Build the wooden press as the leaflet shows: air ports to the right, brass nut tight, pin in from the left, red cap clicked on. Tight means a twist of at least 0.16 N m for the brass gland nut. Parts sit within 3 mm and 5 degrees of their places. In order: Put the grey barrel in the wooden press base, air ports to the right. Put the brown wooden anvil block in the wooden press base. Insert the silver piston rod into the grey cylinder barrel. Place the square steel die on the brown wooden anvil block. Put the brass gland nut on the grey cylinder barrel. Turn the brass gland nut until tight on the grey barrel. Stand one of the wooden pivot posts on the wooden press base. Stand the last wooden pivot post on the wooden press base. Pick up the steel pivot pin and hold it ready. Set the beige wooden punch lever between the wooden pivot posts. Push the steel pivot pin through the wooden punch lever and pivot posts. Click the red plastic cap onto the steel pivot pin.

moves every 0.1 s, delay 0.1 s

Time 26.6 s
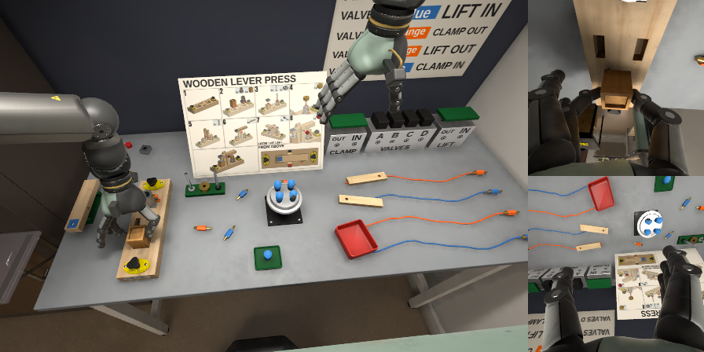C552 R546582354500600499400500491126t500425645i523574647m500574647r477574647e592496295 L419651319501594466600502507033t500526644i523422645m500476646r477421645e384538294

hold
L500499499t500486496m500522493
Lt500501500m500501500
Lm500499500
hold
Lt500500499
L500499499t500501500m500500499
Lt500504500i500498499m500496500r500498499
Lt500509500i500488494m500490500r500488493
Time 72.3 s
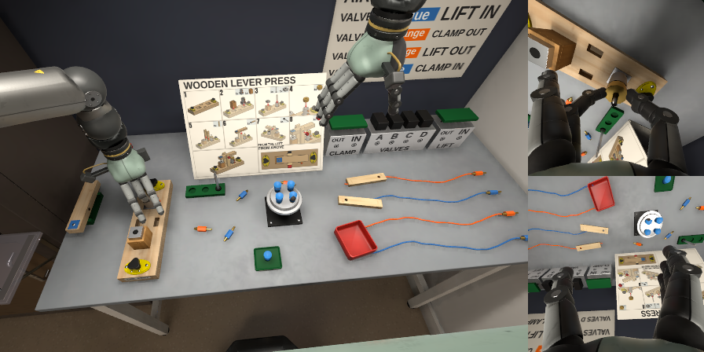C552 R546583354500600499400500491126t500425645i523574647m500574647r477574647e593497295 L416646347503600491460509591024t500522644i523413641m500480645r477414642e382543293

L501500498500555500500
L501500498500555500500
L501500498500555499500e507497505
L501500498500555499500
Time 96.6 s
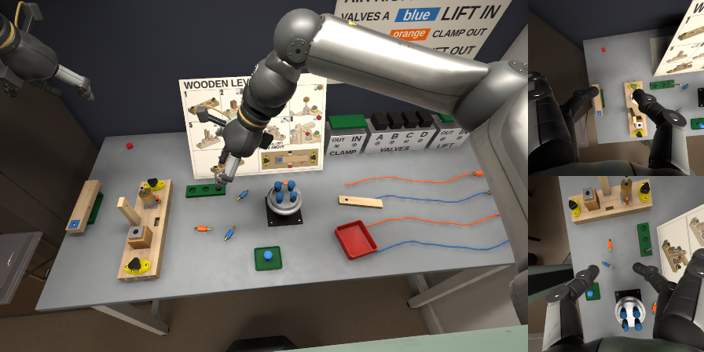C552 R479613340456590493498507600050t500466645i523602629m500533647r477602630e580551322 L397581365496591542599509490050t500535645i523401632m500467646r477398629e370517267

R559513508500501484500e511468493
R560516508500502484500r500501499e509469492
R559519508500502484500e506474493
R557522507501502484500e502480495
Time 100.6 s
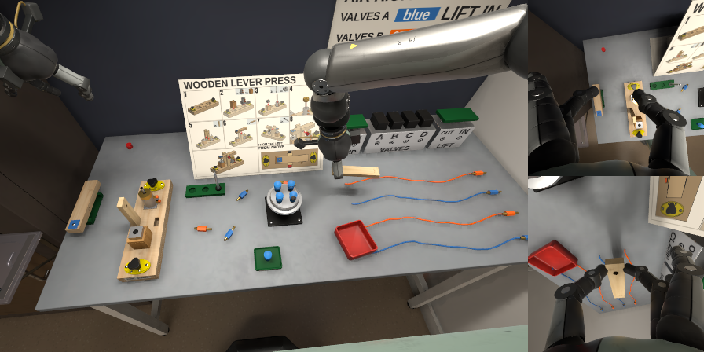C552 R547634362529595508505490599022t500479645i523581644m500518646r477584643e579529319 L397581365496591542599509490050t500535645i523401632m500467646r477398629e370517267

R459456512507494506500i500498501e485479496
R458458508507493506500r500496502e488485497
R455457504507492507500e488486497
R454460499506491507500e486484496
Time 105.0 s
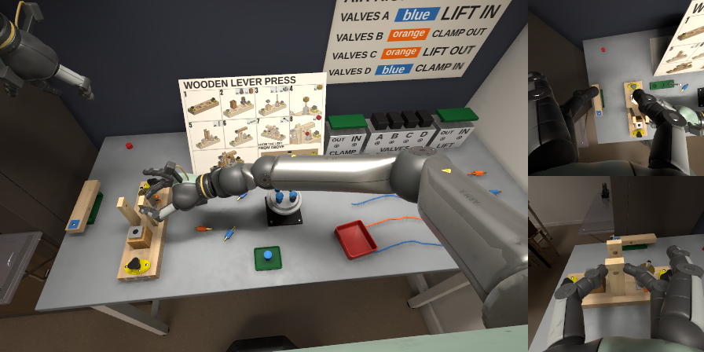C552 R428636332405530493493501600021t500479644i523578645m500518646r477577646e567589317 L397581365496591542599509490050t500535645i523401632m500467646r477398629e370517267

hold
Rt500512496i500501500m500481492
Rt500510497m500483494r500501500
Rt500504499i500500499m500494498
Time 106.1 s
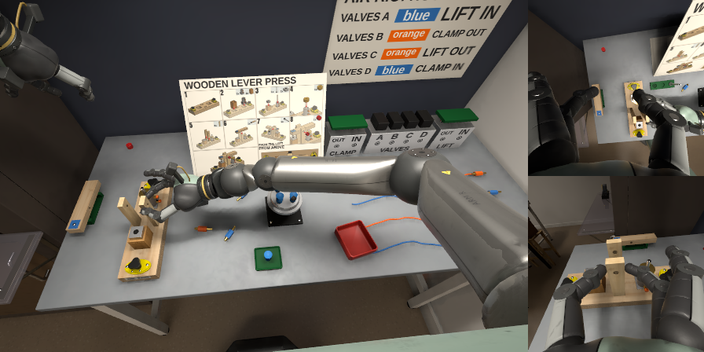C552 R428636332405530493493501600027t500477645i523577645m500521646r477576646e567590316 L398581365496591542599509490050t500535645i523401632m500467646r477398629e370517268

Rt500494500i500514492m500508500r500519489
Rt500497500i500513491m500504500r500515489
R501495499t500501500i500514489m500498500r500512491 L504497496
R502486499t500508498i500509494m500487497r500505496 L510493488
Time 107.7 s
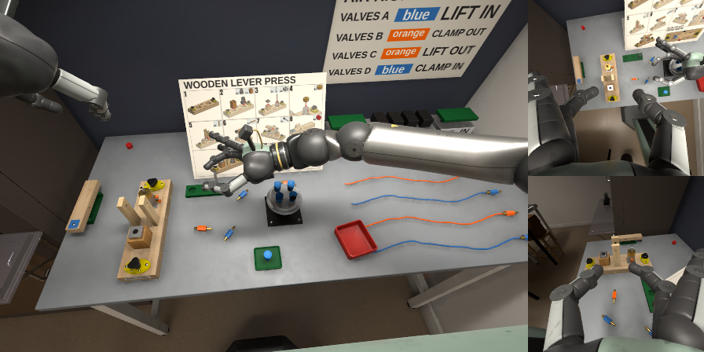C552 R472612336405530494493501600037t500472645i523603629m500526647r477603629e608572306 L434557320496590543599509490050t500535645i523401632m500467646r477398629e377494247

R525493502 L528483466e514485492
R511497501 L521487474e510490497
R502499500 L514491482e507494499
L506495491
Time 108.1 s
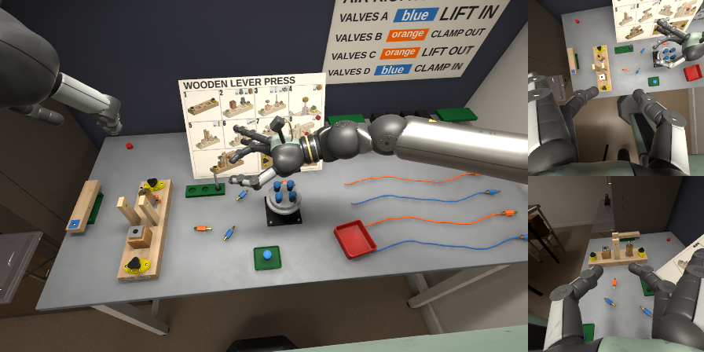C552 R484609338405530493493501600037t500472645i523603629m500526647r477603629e616568301 L446549306496590543599509490050t500535645i523401632m500467646r477398629e381488243

L502498497499501500500
hold
hold
hold
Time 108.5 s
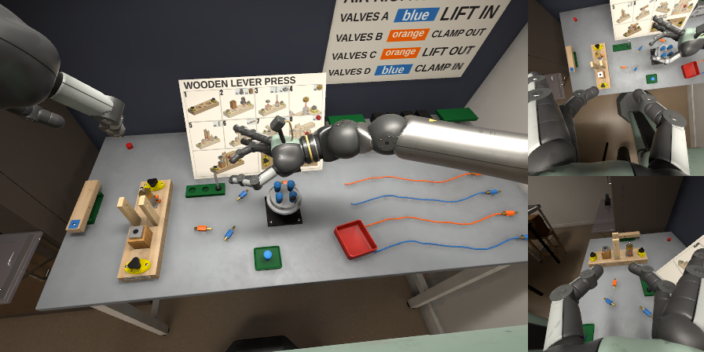C552 R484609337405530493493501600037t500472645i523603629m500526647r477603629e616568300 L448548304496591542599509489050t500535645i523401632m500467646r477398629e383487242

hold
R499500499
hold
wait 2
B501501502
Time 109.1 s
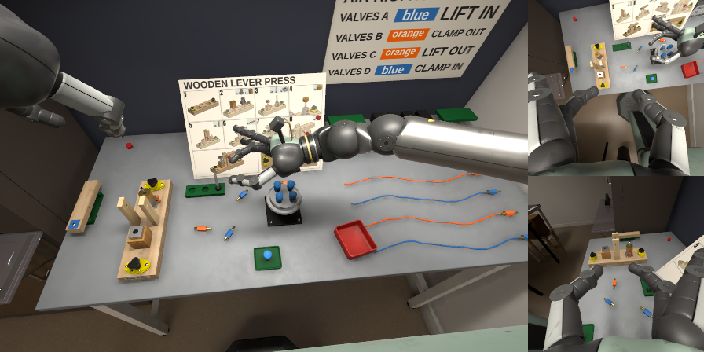C552 R483609338405530493493501600037t500472645i523603629m500526647r477603629e616568301 L448548304496591542599509489050t500535645i523401632m500467646r477398629e383487242

B505505511
B511511525
B517518539
B522524551
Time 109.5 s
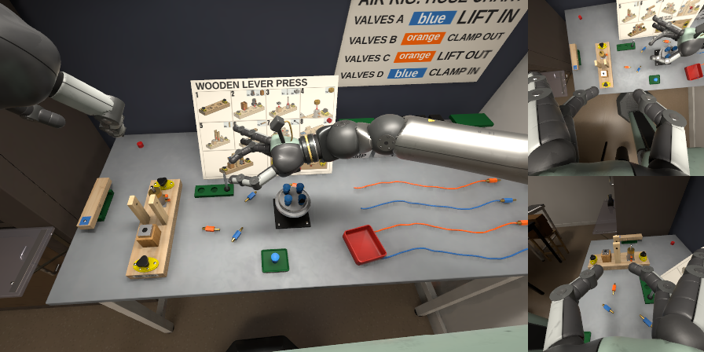C552 R483609338405529493493501600037t500472645i523603629m500526647r477603629e616568299 L447548305496591542599509489050t500535645i523401632m500467646r477398629e383487244

B526529561
B529532567
L500498496 B531534572
B530534572
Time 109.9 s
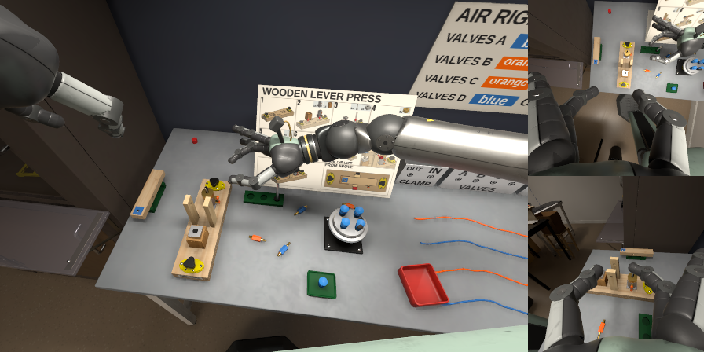C552 R483609337405530493493501600037t500472645i523603629m500526647r477603629e615568300 L447548304496591542599509489050t500535645i523401632m500467646r477398629e383487242

B529533569
B527530564
B523526556
B518520543
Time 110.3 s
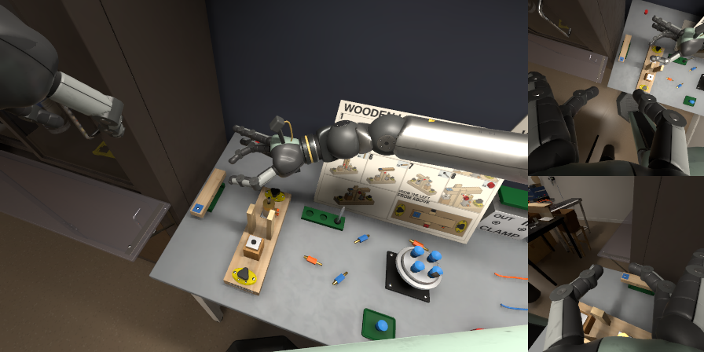C552 R484609337405530493493501600037t500472645i523603629m500526647r477603629e620568296 L448548304497591542599509489050t500535645i523401632m500467646r477398629e385487242

B513514530
B507506515
hold
hold
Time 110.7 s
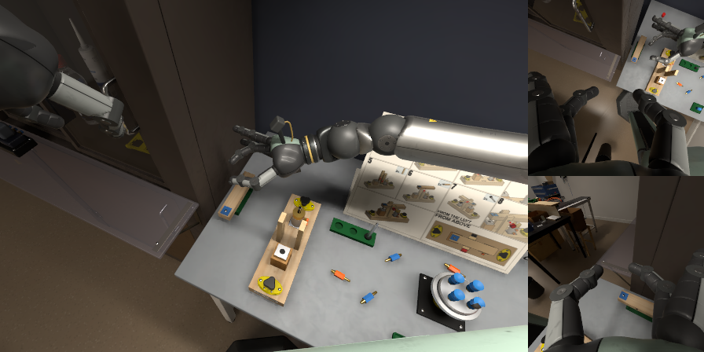C552 R484609337405530493493501600037t500472645i523603629m500526647r477603629e618568300 L448548304497591542599508489050t500535645i523401632m500467646r477398629e384487241

hold
hold
hold
hold
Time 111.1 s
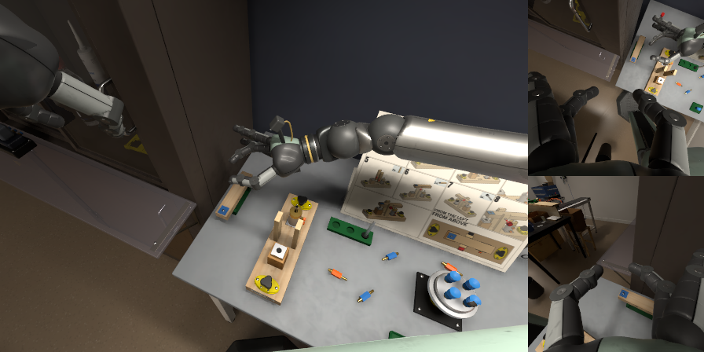C552 R483609338405530493493501600037t500472645i523603629m500526647r477603629e615568301 L447548304496591542599509489050t500535645i523401632m500467646r477398629e382487242

hold
hold
hold
R502500499501500499500m500499500
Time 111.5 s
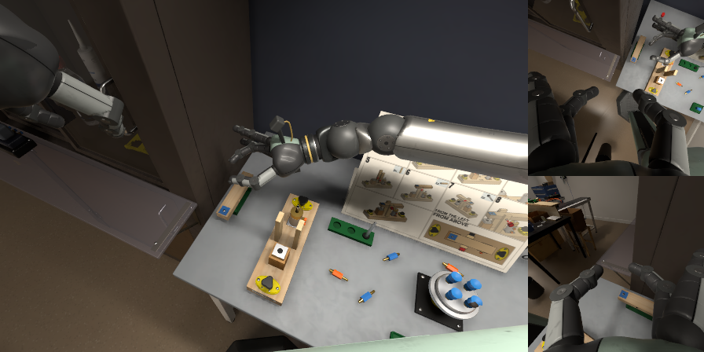C552 R483609337405530493493501600037t500472645i523603629m500526647r477603629e616568301 L448548304496591542599509489050t500535645i523401632m500467646r477398629e383487242

R511502497505498496500t500504500m500497500
R522504495511496491500t500506499i500499501m500491498r500498501
R534507494516493486500t500501500i500500499m500498500r500500501
R544510492520490483500t500503499m500496499
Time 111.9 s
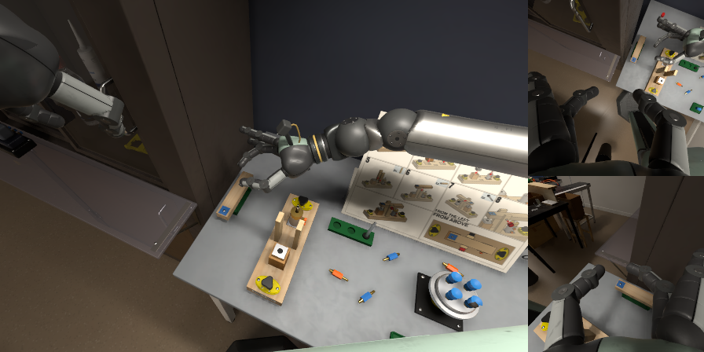C552 R490611336408539493488490599029t500475645i523602630m500521646r477601630e618565299 L448548304496591542599509489050t500535645i523401632m500467646r477398629e383487242

R551512491523487480500t500500501m500502500
R554512490523485478500i500502498m500502500e514470486
R556513490522482477500i500502498
R556514490521480476500
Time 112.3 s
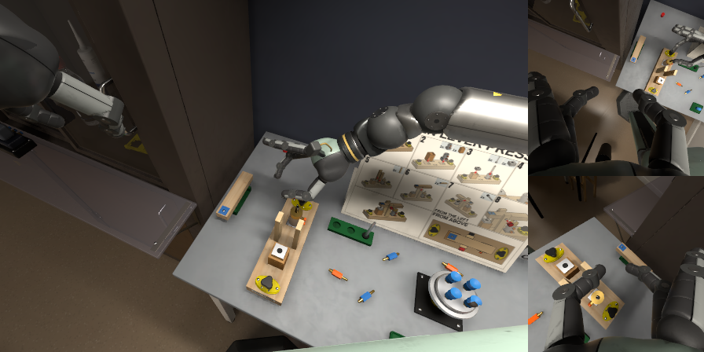C552 R513617333426566494463466586030t500475645i523599633m500522646r477602629e625554292 L448548304496591542599509489050t500535645i523401632m500467646r477398629e383487242

R555514490519479476500
R554514490517478476500t500500499i500502498
R555514490514476475500i500505496
R556515490512474475500e498487501
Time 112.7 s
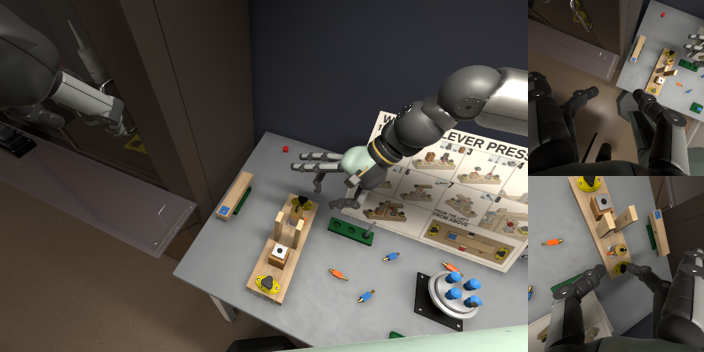C552 R537624329454589497427464558030t500475645i523597634m500523646r477602629e629547287 L448548305496591542599509489050t500535645i523401632m500467646r477398629e383487242

R554514490510474475500e497488503
R551514490508475476500e496489504
R544512492505478479500i500502498e494487506
R534511494503483483500e495487506
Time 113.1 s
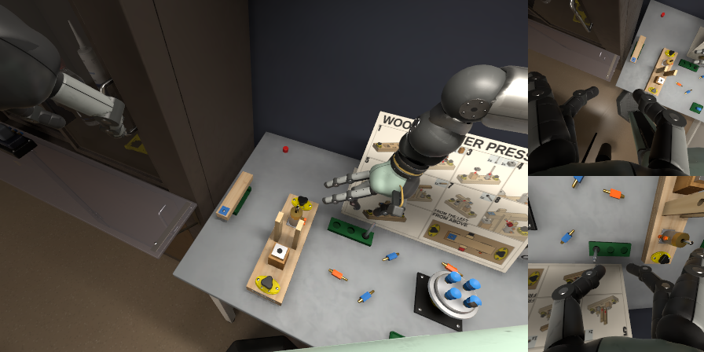C552 R563632325491600499402491519030t500475645i523601630m500523646r477602629e629541286 L448548305496591542599509489050t500535645i523401632m500467646r477398629e383487242

R520517496502490490500e495493506
R506522498i500502498e494500508
R500515499i500503497
hold
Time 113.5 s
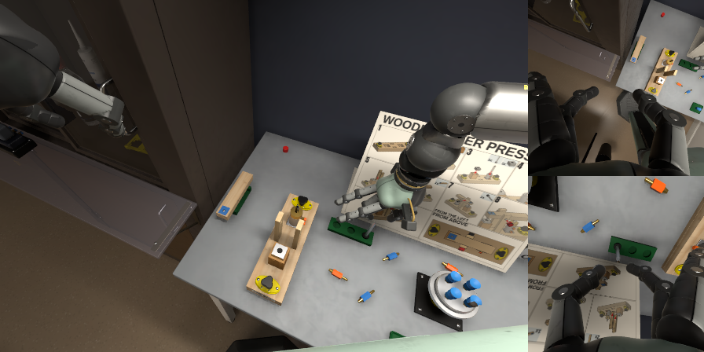C552 R569639324499600500400499510030t500475645i523600631m500523646r477602629e628540288 L448548305496591542599509489050t500535645i523401632m500467646r477398629e383487242

hold
hold
hold
hold
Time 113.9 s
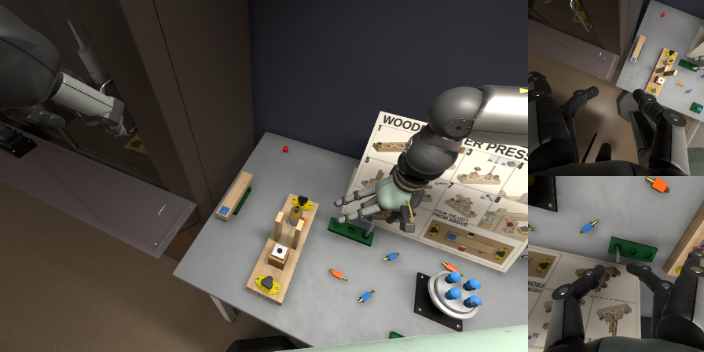C552 R569639324499600500400499510030t500475645i523601631m500523646r477602629e627540288 L448548304496591542599509489050t500535645i523401632m500467646r477398629e383487242

hold
R499499500
hold
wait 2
R498508498500499499500t500503500i500502498m500498500
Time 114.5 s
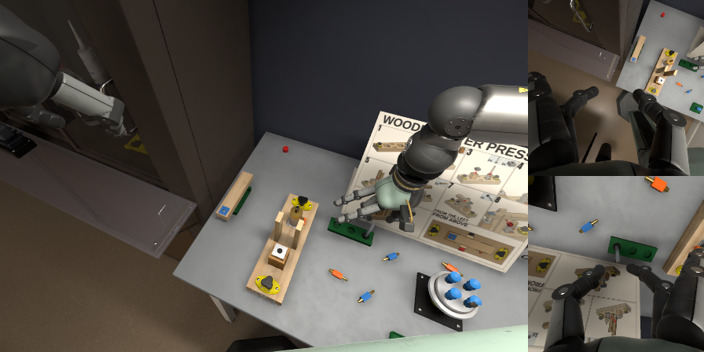C552 R569639324499600500400499510030t500475645i523601631m500523646r477602629e627540288 L448548305496591542599509489050t500535645i523401632m500467646r477398629e383487242

R496516498t500504500m500496500
R497518499
R499517499t500504500m500496500
R500510499t500504500m500496500
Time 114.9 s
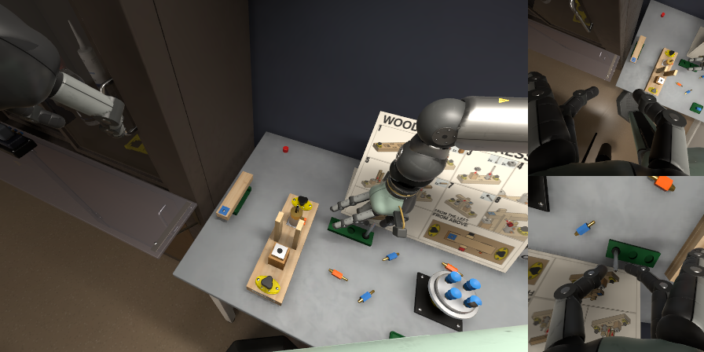C552 R568646324500600500400500509024t500479645i523600632m500520646r477602629e626542291 L448548305496591542599509489050t500535645i523401632m500467646r477398629e383487242

R500503499t500504500m500496500
Rt500504500m500496500
Rt500504500m500496500
Rt500504500m500496500
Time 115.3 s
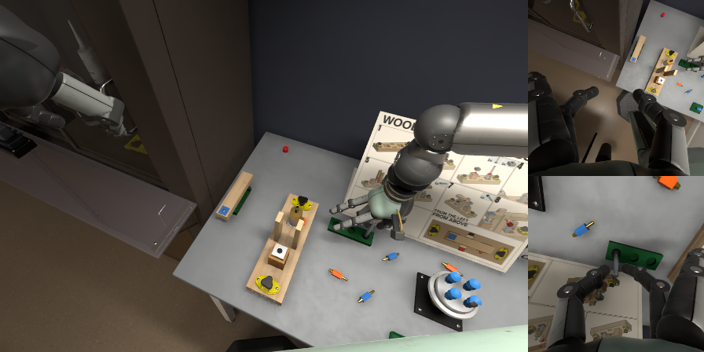C552 R568648324500600500400500509015t500483644i523600632m500515646r477602629e625544292 L448548304496591542599509489050t500535645i523401632m500467646r477398629e383487242

Rt500504500m500496500
Rt500504500m500496500
Rt500504500m500496500
Rt500504500m500496500
Rt500501500m500497499
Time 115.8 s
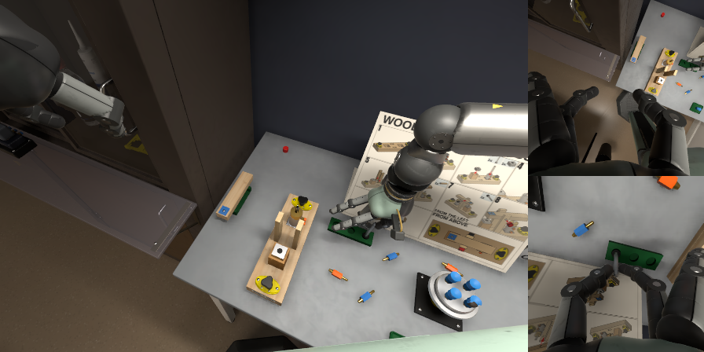C552 R568648324500600500400500509006t500487645i523600632m500511647r477602629e625544291 L448548305496591542599509489050t500535645i523401632m500467646r477398629e383487242

R499497499t500505498i500501499m500490496r500497503 L500501499500500499500t500498500i500496497m500502500
R499487499t500510495i500498502m500482491r500494505 L505510503497500495500t500495500m500505500
R497476499500499500500t500515492i500495504m500477487r500494505 L511521507493499490500
R486469498500493503500i500494505r500494505 L517532510488498484500t500495500m500505500
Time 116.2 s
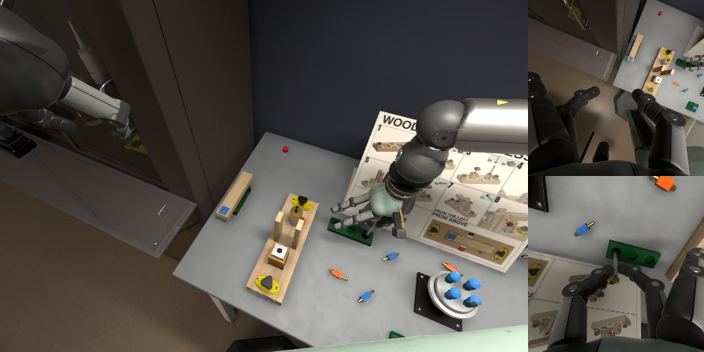C552 R567644324500600500400500509003t500488644i523598633m500509646r477599633e625543291 L449552306501592539599503489046t500532645i523398630m500469647r477398629e381488244

R474466497500485507500t500516493i500493505m500477488r500494505 L522541511485497479500t500499500m500501500
R464460496500479510500t500515493i500494504r500493505e497483500 L527548510482494474500t500495499i500501501m500508499r500502501e479540532
R458456495501477511500r500493505e495480501 L530549507479490471500t500499500i500500499m500501500r500499500e478546529
R457455494502476511500i500495503 L532547504477487469500t500497499i500501500m500504499r500499500e478553526
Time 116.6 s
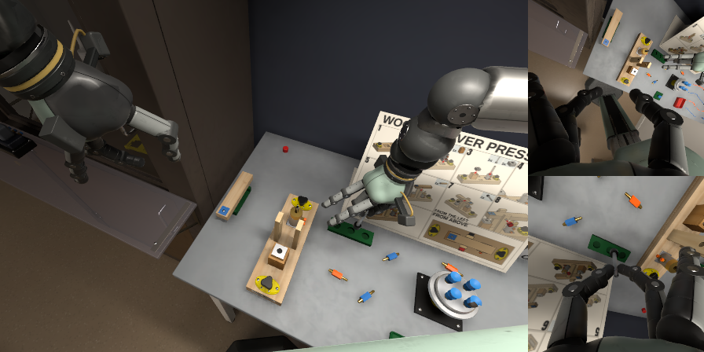C552 R555628323489599499402489485002t500489644i523590639m500509646r477591638e626537289 L461570310529594517595470500037t500529645i523398630m500475646r477399630e375501257

R457454494503476511500i500495503m500476487r500495503 L534545501475483468500t500490498i500503503m500512497r500502502e478557521
R456453495504476512500i500495503r500497502 L532538499474480469500t500499500i500499499m500502500r500500501
R457454495505477513500 L528530498474479471500m500497501r500500499
R457454494506477513500i500497502r500498501 L525524498472478472500r500497497
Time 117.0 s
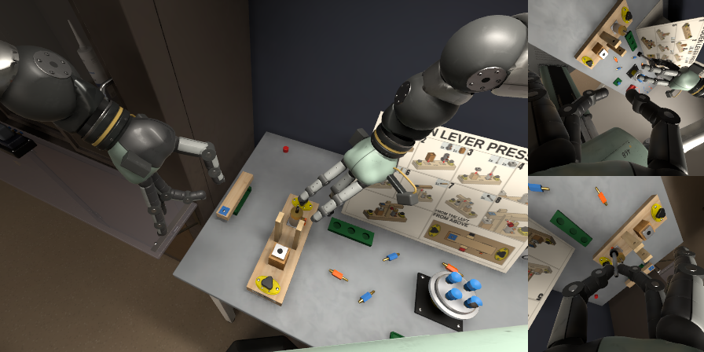C552 R534606320470595498420474447002t500489644i523585642m500509646r477587641e623528290 L478590310570571496564439546029t500525644i523400631m500479646r477399631e365529267

R458455494507477512500r500499500 L521519499471477473500i500496496r500498498
R460457495508478512500e490486504 L516514502471477474500i500496496
R463461496508481511500i500500499r500498501e491487503 L511509503471477475500
R471469496507485509500i500501499r500496502e492490503 L506505504470478475500e492532486
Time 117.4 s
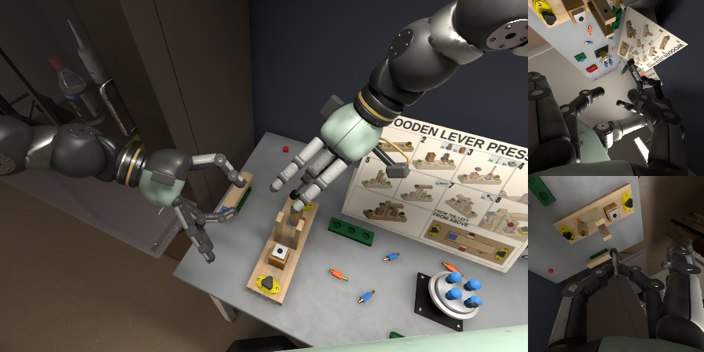C552 R518589319457590497443470423002t500489644i523583644m500509646r477585642e620523292 L485596310591542499525449583034t500527645i523401632m500475646r477397629e361543265

R480478497505490507500i500500499 L501502506471479476500e493526486
R491489498502495504500i500497501 L498499506474482479500
R498496499i500496502r500498501 L498498505479486482500i500496496
Ri500496502r500498501 L506499504489492489500
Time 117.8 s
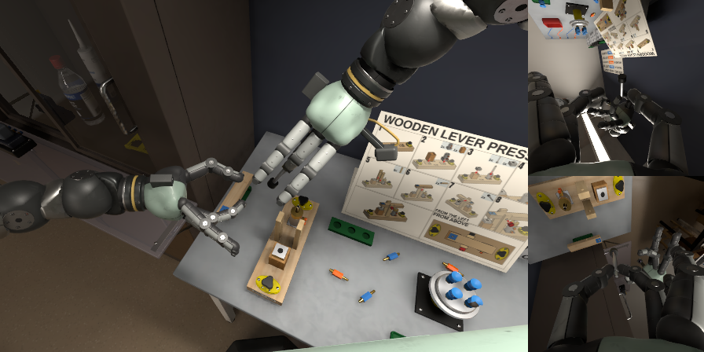C552 R510581318450587496456471415002t500489644i523581643m500509646r477581644e617520293 L486596314598514515487487598034t500527645i523402633m500475646r477397629e358555259

L515500504497497496500
L520500503
L519501503i500496496
L511501501
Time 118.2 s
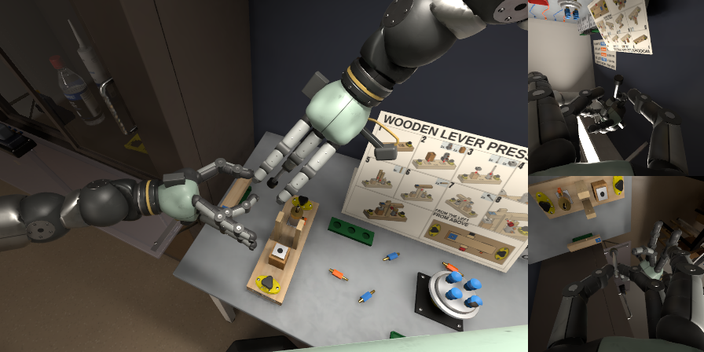C552 R510581318450587496456470415002t500489644i523578645m500509646r477580645e617520293 L492596316598508519481494598034t500527645i523402633m500475646r477397629e360559264

hold
hold
Li500496496
L500499499
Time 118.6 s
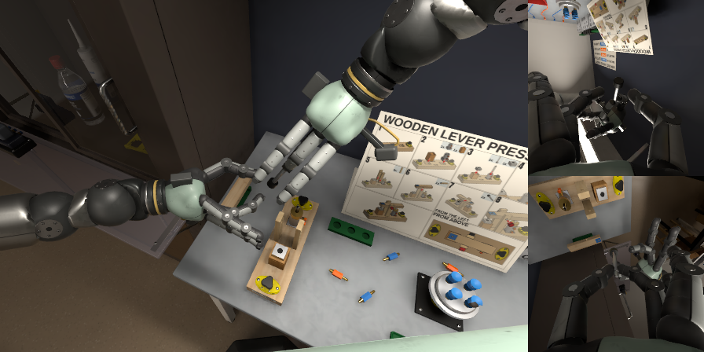C552 R510581318450587496456470415002t500489644i523578645m500509646r477580645e617520293 L494596316598508519481493598034t500527645i523402633m500475646r477397629e361560267

R501500499 Li500494494
L501499500
R501500499
Li500496496
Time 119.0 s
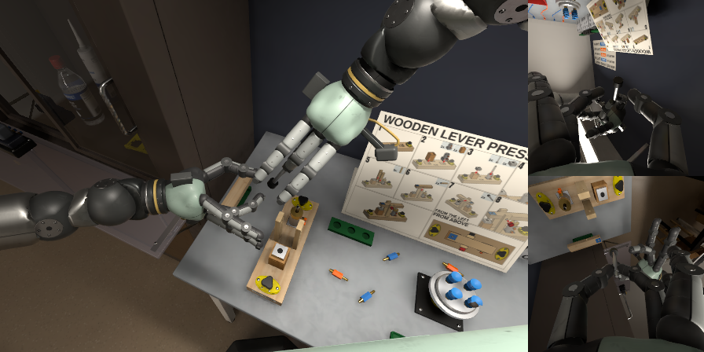C552 R510581318450587496456470415002t500489644i523578645m500509646r477580645e617520292 L494596316598508519481494598034t500527645i523401632m500475646r477397629e361560266

hold
hold
L507502502502501498500
L514504505504501495500
L518503505503501496500i500496496
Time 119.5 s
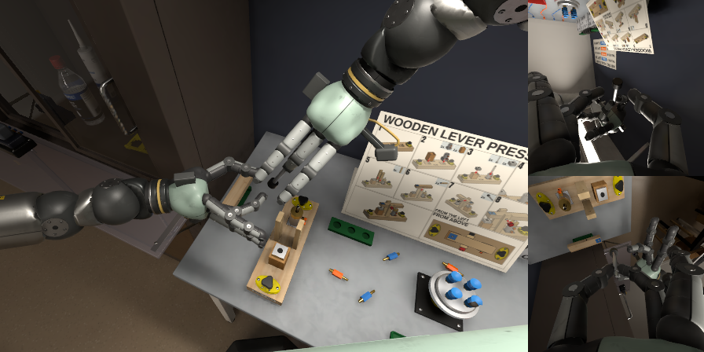C552 R510581318450587496456470415002t500489644i523578645m500509646r477580645e618520293 L496597317598506518482492598034t500527645i523402633m500475646r477397629e362561268

L516501503502501498500
L510499500501500499500
L503499499i500496496
hold
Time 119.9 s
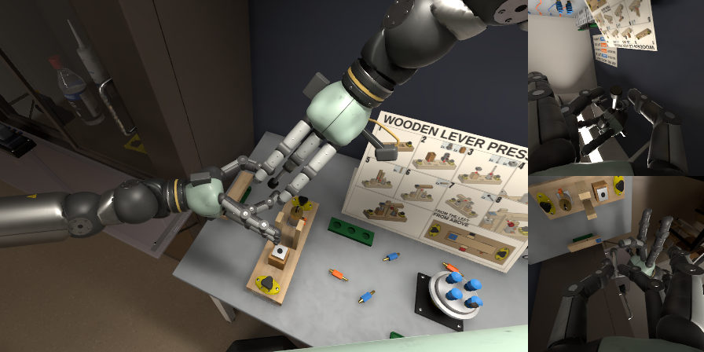C552 R510582318450587496456470415002t500489644i523578645m500509646r477580645e617520292 L501597318598502518482490598034t500527645i523402633m500475646r477397629e366564274

hold
hold
Li500496496
L501500499t500497500i500495496m500503500
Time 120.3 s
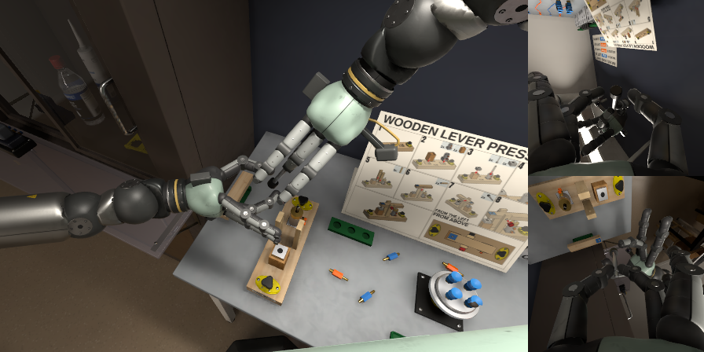C552 R510582318450587496456470415002t500489644i523578645m500509646r477580645e618520292 L501597318598502518482490598034t500527645i523402633m500475646r477397629e366565275

L502499498t500494500m500506500
Lt500491500m500509500e501497503
Lt500489500m500511500
Lt500499500m500502500
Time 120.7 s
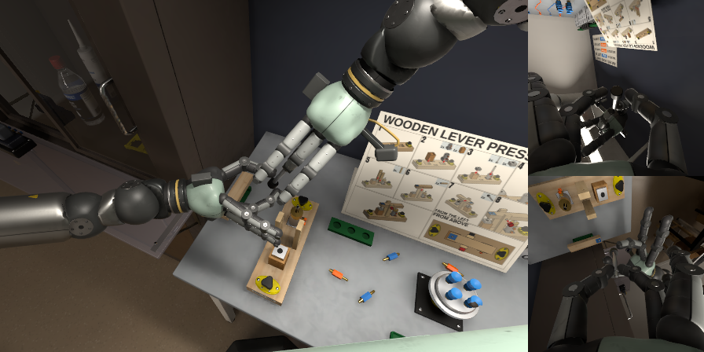C552 R510582318450587496456470415002t500489644i523578645m500509646r477580645e617520292 L501598318598502518482490598022t500521645i523399630m500481646r477397629e367564275

Lt500494498i500501500m500509497r500503503
Lt500489496i500504503m500517493r500505504
Lt500484494i500506505m500523489r500506505
Li500506504m500521490r500506505
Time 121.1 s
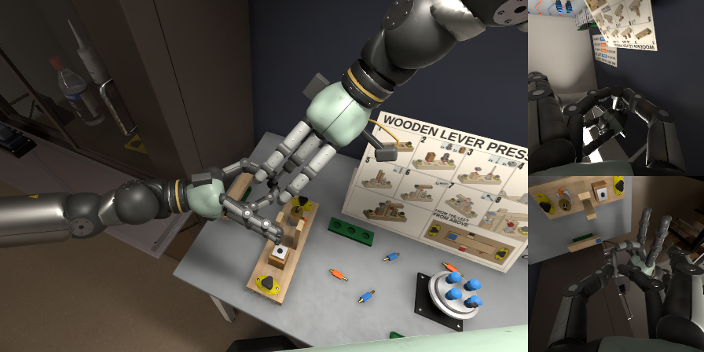C552 R510582318450587496456470415002t500489644i523578645m500509646r477580645e617520292 L501598318598502518482490598013t500517644i523404635m500487646r477401632e367564275

Li500504503m500521490r500506505
Li500503502r500507505
Rt500508497m500487495 Lr500507505
R500499499500501500500t500499500m500499500 Lr500507504
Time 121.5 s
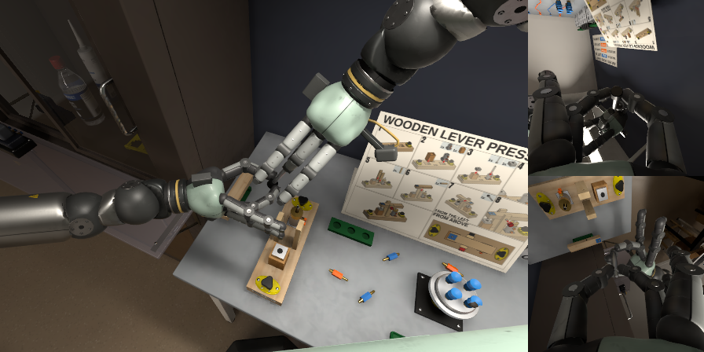C552 R510582318450587496456470415002t500489644i523578645m500509646r477580645e617520292 L501598318598502518482490598012t500516644i523412640m500487645r477408638e367564275

Rm500501500 Li500499499r500507504
Lr500507504
Rt500500499m500500499 Lr500507504
Rt500499499m500500499
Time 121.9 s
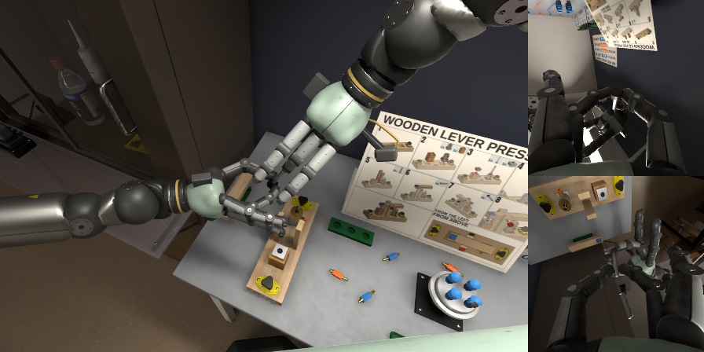C552 R510582318450587496455470416006t500487644i523578645m500511646r477580645e618520292 L501598318598502518482490598012t500516644i523415643m500487645r477417643e367564275

Rt500495500i500502499m500505500r500501499
Rt500489500i500513493m500510500r500512493
Rt500490501i500516491r500516490
Rt500494501i500516490r500515490
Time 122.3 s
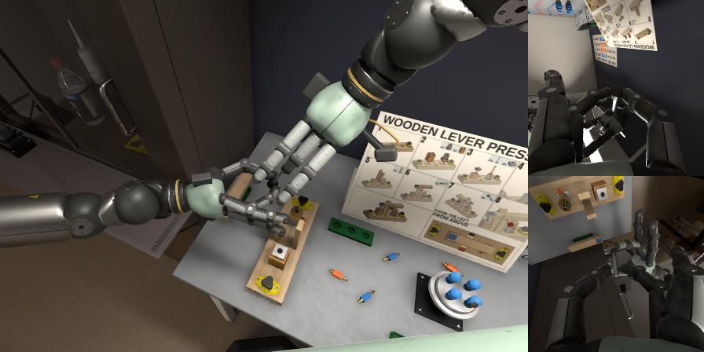C552 R510582318450587496455470416018t500481644i523585642m500517646r477586641e617520292 L501598318598502518482490598012t500516644i523416643m500487645r477420645e367564275

Ri500512491m500502500r500512491 L500500499
R504492498t500496500i500509493m500504500r500508493 L497506497502500506500
R509482498t500493500i500506495m500507500r500506495 L493514495506500513500
R512475498t500490500m500510500 L488523493511501522500
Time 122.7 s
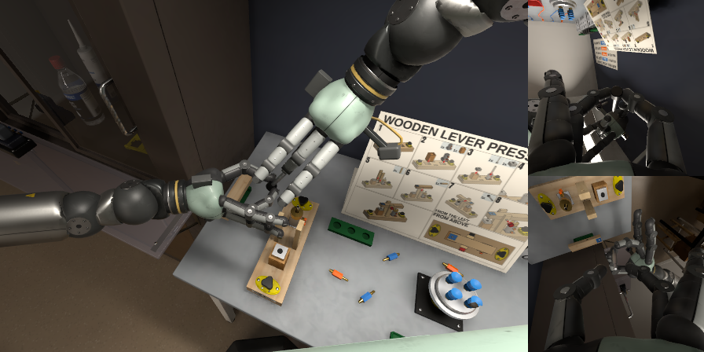C552 R512580318450587496455470416029t500476645i523601631m500522646r477600631e618520292 L500600318598508518483487598012t500516644i523416643m500487645r477420645e366563275

R513473498t500489500m500511500 L485531490514502530500
R505491504502494498500t500488500i500501499m500511500 L483536490514504534500e501471505
R493515513505485497500i500502498 L481540489514507537500e508469514
R483534522508478496500t500495500 L481539491513509536500e516469523
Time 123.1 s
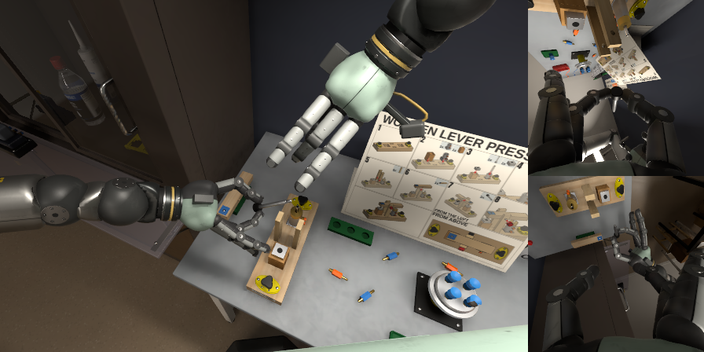C552 R515573320452587495460473412053t500465645i523601631m500534646r477602629e619518290 L493615314587546519500463593012t500516644i523416643m500487645r477420645e364554274

R478542527509474495500 L483537492511510534500
R478545527510472495500t500499500 L486530493508510529500
R478545527510471496500i500503497e455500532 L490522493506508523500
R478545526509471496500e451501530 L494513494503505514500
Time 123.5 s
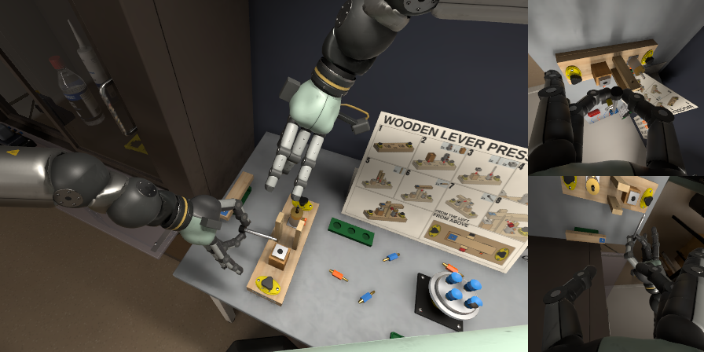C552 R506592331461591489497486401058t500461645i523601631m500537646r477602629e605518302 L485630311561578517532456584012t500516644i523416643m500487645r477420645e373543284

R478545526509471496500e448506529
R477546527508470497500e446509526
R477545527506470498500
R477546528506470498500
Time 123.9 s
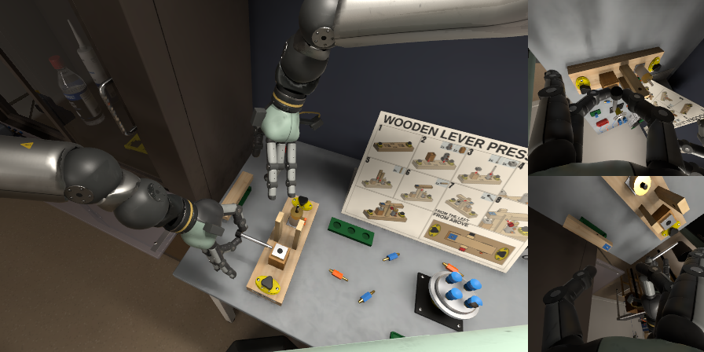C552 R497612343472594483541496409058t500461645i523601631m500537646r477602629e583519315 L484632310554582517538458582012t500516644i523416643m500487645r477420645e378539289

R478546528505470498500
R479544526504470499500
R479543526504470499500
R482538523503475499500e440534502
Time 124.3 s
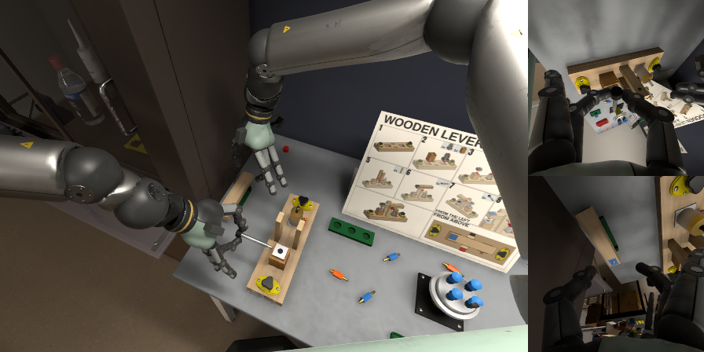C552 R488632355483596478577499436059t500461645i523601631m500537646r477602629e556527322 L484632310554582517538458582012t500516644i523416643m500487645r477420645e378539288

R485532519502479500500e449539499
R491528511501487501500e466538497
R497527503501495500500e481532499
R502519499501499500500e493521501
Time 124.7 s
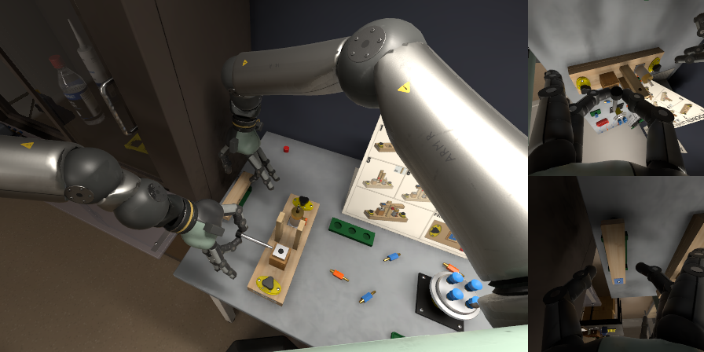C552 R482647362489596475591500459059t500461645i523601631m500537646r477602629e535542322 L484632310555582517538458582012t500516644i523416643m500487645r477420645e379539288

R502506499
hold
hold
R501499498
